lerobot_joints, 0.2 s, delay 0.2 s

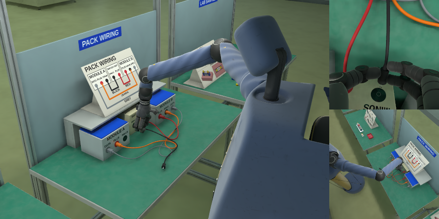R joints 97 58 -122 79 -60 5 22, 821 -629 49, 11 -1 -99, -1 100 -2, 10, tips 0 -18 158, 15 14 159, -15 16 160. Torso joints 804. Base. Camera -50 917 1124, 38 -80 -47, -90 -43 1
{"j1.pos": 97.5, "j2.pos": 58.0, "j3.pos": -122.4, "j4.pos": 79.1, "j5.pos": -59.7, "j6.pos": 5.2, "j7.pos": 21.8, "grip.pos": 7, "thumb_x.pos": 0.0, "thumb_y.pos": -17.5, "thumb_z.pos": 157.9, "index_x.pos": 15.2, "index_y.pos": 14.3, "index_z.pos": 158.9, "middle_x.pos": -15.2, "middle_y.pos": 15.6, "middle_z.pos": 159.8, "t1.pos": 804.2, "forward.pos": 0.0, "left.pos": 0.0, "turn_left.pos": 0.0}

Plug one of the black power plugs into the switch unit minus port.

{"j1.pos": 96.5, "j2.pos": 55.4, "j3.pos": -121.7, "j4.pos": 74.4, "j5.pos": -59.9, "j6.pos": 7.1, "j7.pos": 20.7, "grip.pos": 0, "thumb_x.pos": 0.0, "thumb_y.pos": -3.9, "thumb_z.pos": 149.7, "index_x.pos": 15.2, "index_y.pos": 3.5, "index_z.pos": 153.3, "middle_x.pos": -15.2, "middle_y.pos": 3.3, "middle_z.pos": 153.8, "t1.pos": 804.2, "forward.pos": 0.0, "left.pos": 0.0, "turn_left.pos": 0.0}
